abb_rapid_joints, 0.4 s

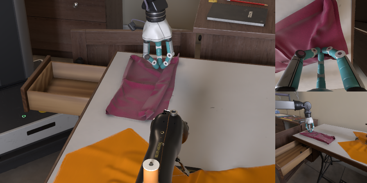R joints -14 207 207 1 -84 -71, 904 213 779, 10 5 -99, 8 99 6, 5, tips 0 -11 146, 9 5 147, -9 5 147. Torso joints 544. Camera 1883 -502 1458, -71 46 -54, 54 84 0
MoveAbsJ [-13.6,206.9,207.2,1.4,-84.0,-71.5], vmax, fine, tool0;
g_MoveTo 5.5;
Set_thumb [0.0,-10.9,146.1];
Set_index [9.3,5.4,147.0];
Set_middle [-9.3,5.0,146.6];
Set_torso [543.8];

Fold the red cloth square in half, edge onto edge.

MoveAbsJ [-13.6,207.2,207.6,1.4,-84.1,-71.5], vmax, fine, tool0;
g_MoveTo 5.3;
Set_thumb [0.0,-10.4,146.1];
Set_index [9.1,5.3,147.0];
Set_middle [-9.1,5.3,146.9];
Set_torso [536.8];
